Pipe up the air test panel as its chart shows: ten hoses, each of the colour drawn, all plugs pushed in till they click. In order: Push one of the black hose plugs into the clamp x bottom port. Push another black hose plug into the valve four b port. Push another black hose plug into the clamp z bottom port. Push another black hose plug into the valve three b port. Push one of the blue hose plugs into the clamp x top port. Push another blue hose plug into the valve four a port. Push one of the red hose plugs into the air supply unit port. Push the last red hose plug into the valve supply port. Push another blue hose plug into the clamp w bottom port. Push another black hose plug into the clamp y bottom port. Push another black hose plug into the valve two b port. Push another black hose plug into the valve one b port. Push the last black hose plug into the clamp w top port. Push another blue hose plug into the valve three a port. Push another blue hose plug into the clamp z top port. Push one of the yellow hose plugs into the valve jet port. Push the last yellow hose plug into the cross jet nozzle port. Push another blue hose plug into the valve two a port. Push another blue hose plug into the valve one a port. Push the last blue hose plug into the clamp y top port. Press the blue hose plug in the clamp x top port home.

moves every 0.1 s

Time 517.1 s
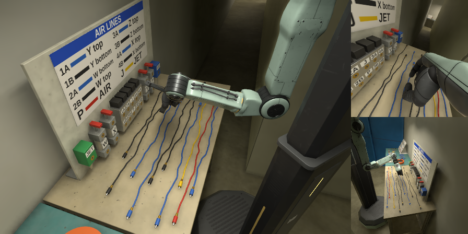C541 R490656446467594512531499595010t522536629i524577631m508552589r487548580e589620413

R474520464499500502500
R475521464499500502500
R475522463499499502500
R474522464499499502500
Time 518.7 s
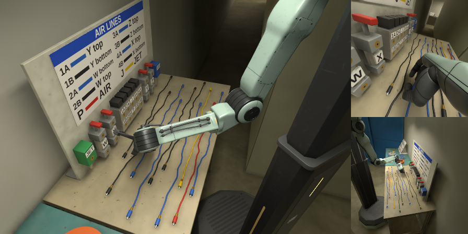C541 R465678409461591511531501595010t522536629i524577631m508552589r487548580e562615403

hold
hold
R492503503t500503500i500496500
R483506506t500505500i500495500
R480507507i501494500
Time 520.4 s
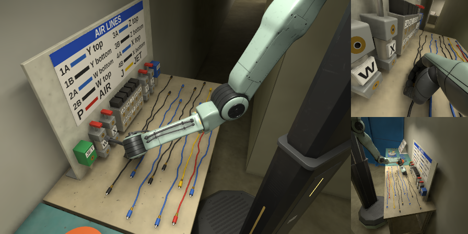C541 R454689413460591511531502595000t524545629i525567630m508552589r487548580e548610400

Rt497501500
Rt497501500
hold
Rt498500500
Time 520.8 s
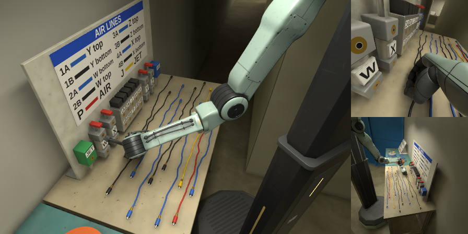C541 R453689413460591511531502595000t522545629i525567631m508552589r487548580e548610400

R502493500501499500500t498496500i499504500
R500481500501498500500t500491501i499508500
R500477503500493500500t501491500i499509500
R503480506500486500500i499506500
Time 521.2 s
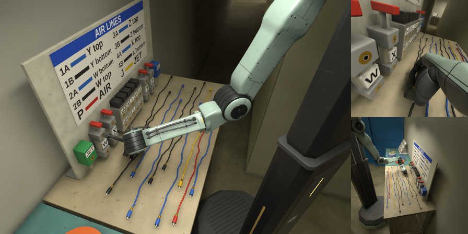C541 R454683413460591509526501597006t521538630i524574631m508552589r487548580e553612402

R504487508500483501500
R504494509500482501500
R504499509500482501500t501500500
R504500508500482501500
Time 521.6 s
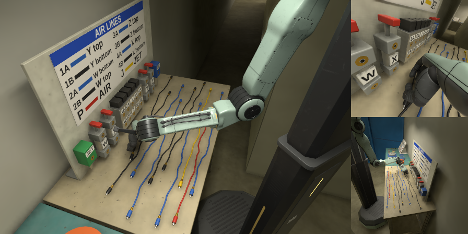C541 R455680416459591498499502600010t522536629i523577631m508552589r487548580e566617407

R503500508500482501500
R503499509500483501500
R503499509499483501500
R503499509499482501500
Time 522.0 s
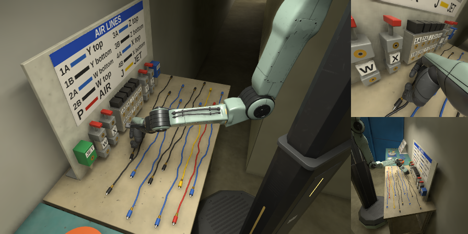C541 R457679419461591486472502596010t522536629i523577631m508552589r487548580e576619411

R503499509500482501500
R503500508500483501500
R503500508500483501500
R503499508499482501500
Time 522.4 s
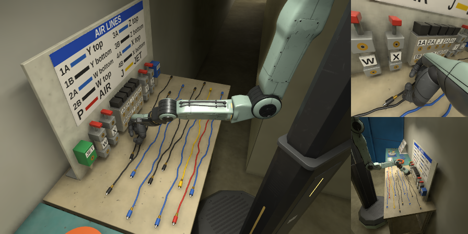C541 R458679423465591476446502584010t523536629i523577631m508552589r487548580e583619413

R503498508499482500500
R503499508500483500500
R502499508500483501500
R502500508500482500500
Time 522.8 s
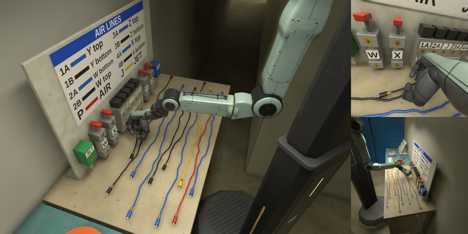C541 R460679426473590466425503567010t523536629i523577631m508552589r487548580e585620414

R502500508500482500500
R503500508499482500500
R503500508499482500500
R502499508500483500500
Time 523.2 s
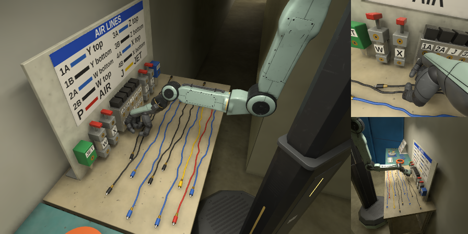C541 R462679429483590459410503543010t523536629i523577631m508552589r487548580e581619416

R501499507500485500500
R501498505500487500500
R501498503500492500500
hold
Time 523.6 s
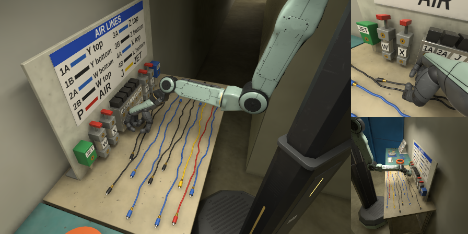C541 R462678432491590457403503526010t523536629i523577631m508552589r487548580e576619419

hold
hold
hold
hold
hold
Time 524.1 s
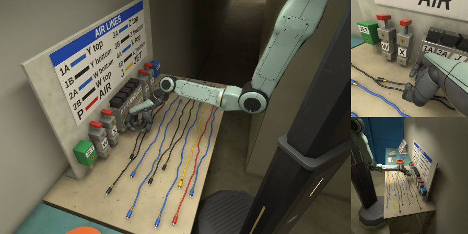C541 R462678432491590457403503526010t523536629i523577631m508552589r487548580e576619419

R497503487500499500500
R494506473500498500500
R491509462500497500500
R489511455499496500500
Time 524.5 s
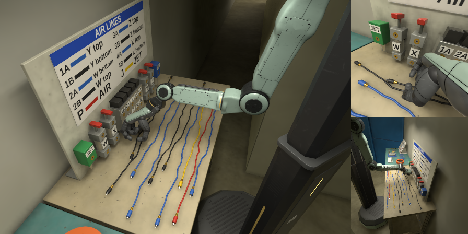C541 R460681418493590457403503522010t523536629i523577631m508552589r487548580e575619417

R488513457499496500500
R490513466
R494512481500499501500
R498512493
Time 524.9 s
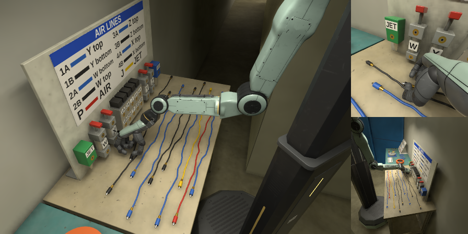C541 R456687406495590456402503519010t523536629i523577631m508552589r487548580e572618416

R497509500
R494505502
R494505502
R496506501
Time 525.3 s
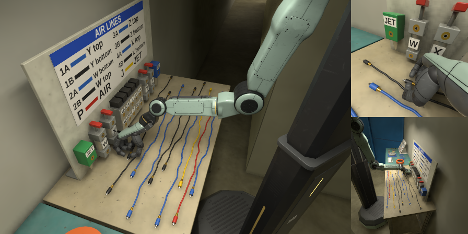C541 R454690406494590456402503519010t523536629i523577631m508552589r487548580e569618416

R498504501
hold
Rt499501499
hold
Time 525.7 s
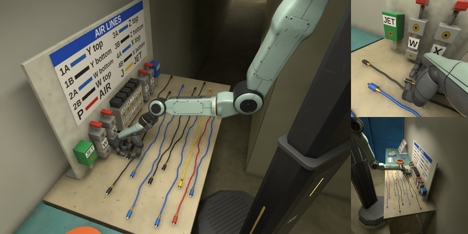C541 R454690406494590456402503519010t523535629i523577630m508552589r487548580e569617416

Rt498501499
hold
Rt499503500i500497500
Rt499505500i500495500
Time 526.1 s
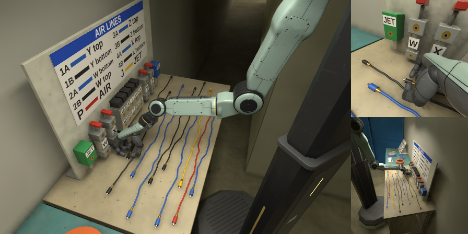C541 R454690406494590456402503519009t523536628i524575630m508552589r487548580e569617416

R500502500
Rt499504500i500495500
Ri500495500
Rt499498500i500495500
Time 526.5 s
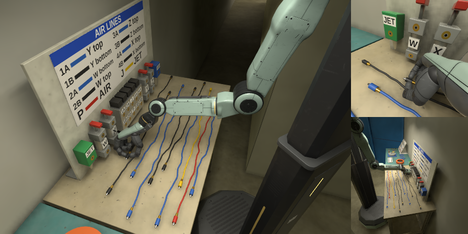C541 R454690406494590456402503519003t523539629i524570631m508552589r487548580e569617416

Ri501495500
Rt500507497i501493496m500500499r500500499
Rt501517493i503487491m500500496r500500496
Rt502525488i504481487
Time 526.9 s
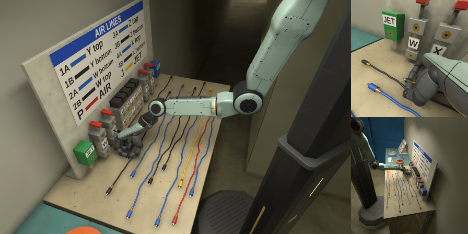C541 R454690406494590456402503519000t523540628i526566629m508552587r487549577e569617416

Rm500500496r500500496
R500502500m500500496r500500497
Rt503523488i504480487m500500496r500500497
Rm500500496r500501497
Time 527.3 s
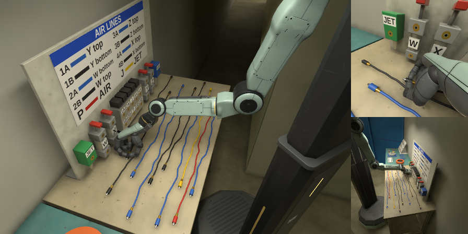C541 R454690406494590456402503519000t523541628i525566630m508552582r487549573e569617416

Rm500500496r500501497
R500497500
R501487501500501500500i505479486m500500497r500501497
R502479502501504500500i504480487m500501497r500501497
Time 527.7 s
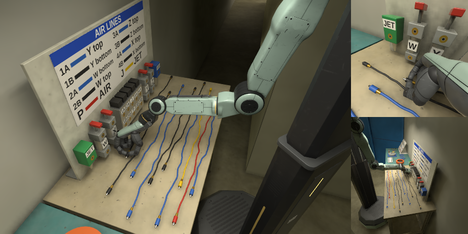C541 R454686407493590456402503520000t523541628i525566631m508553577r487550570e570618416

R505476503502510501500t502518491i504483490r500501497
R508480503502514501500t502520489i504481488m500501498r500501498
R509487503503516501500t503522488i505479486r500501499
R508493503503516501500t503523487m500501500
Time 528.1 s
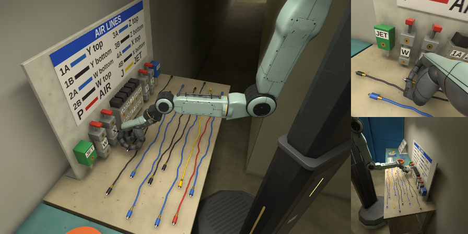C541 R457679408483591463409500541000t522541628i525566631m508554575r486551567e579619414

R507496504503516501500
R507497504503517501500i505478485
R506496502502517501500
R505497501502516500500
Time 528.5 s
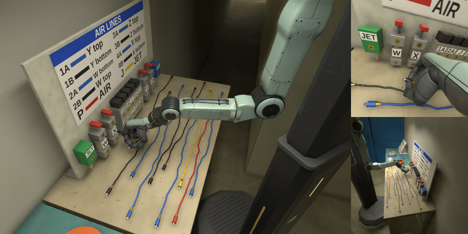C541 R459677410473592471422497563000t522542628i525567631m508554576r486551567e585620413

R504498501502516500500
R504499501502517500500
R503498501501517499500
R503498501501517499500
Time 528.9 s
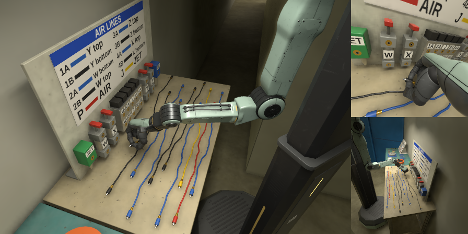C541 R460676411467593481441496581000t522542628i525567631m508554576r486551567e585620412

R503499500501517499500
R502499500501517499500
R502499501501516499500
R502499501501516499500
